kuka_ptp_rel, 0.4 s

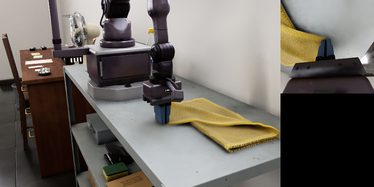R joints -1 50 1 120 -4 10 2, 328 8 857, 0 0 -100, 5 -100 0, 3. Camera 925 -323 1153, -87 38 -31, 41 91 -2

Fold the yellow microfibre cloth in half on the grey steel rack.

PTP_REL {A1 -10.10, A2 -10.95, A3 -2.30, A4 4.91, A5 -2.29, A6 7.50, A7 1.20}
GRIP(1.4)
